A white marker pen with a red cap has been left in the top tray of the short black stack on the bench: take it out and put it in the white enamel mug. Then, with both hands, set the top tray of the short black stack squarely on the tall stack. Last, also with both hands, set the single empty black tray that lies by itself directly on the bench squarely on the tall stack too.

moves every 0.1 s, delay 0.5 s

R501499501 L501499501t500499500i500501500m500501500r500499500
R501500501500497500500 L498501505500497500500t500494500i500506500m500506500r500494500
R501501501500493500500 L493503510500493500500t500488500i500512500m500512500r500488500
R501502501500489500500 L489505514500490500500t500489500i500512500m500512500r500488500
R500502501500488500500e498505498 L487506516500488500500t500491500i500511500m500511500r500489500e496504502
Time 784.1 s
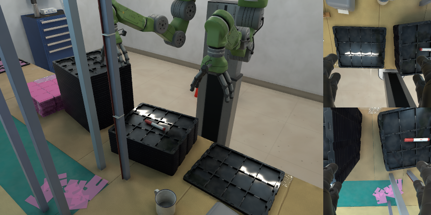C531 R439605540500600500580500439126t518426647i518574647m482574647r482426647e493570588 L546605452500600500421500561126t518574647i518426647m482426647r482574647e583569515

R500503502500486500500 L485507519500486500500t500494500i500511500m500511500r500489500
R500503501500483500500 L483509521500483500500t500495500i500511500m500511500r500489500
R500503501500482500500e498505498 L481510523500482500500t500495500i500511500m500511500r500489500e495507504
R500504501500482500500 L481510523500482500500t500493500i500511500m500511500r500489500
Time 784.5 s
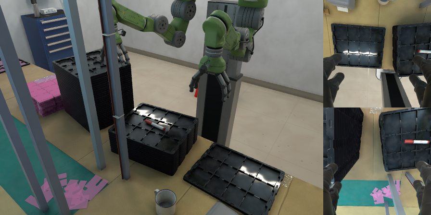C531 R439605540500600500584500445126t518426647i518574647m482574647r482426647e493570588 L544606455500600500417500556114t518565647i518435647m482435647r482565647e582570516

R500504501499482500500 L481509523500482500500t500492500i500511500m500511500r500489500
R500503500499481500500 L481509524500481501500t500491500i500512500m500512500r500488500
R500503501500481501500 L481510524500481501500t500491500i500512500m500512500r500488500
R500503501500482501500 L481511523500482500500t500491500i500512500m500512500r500488500
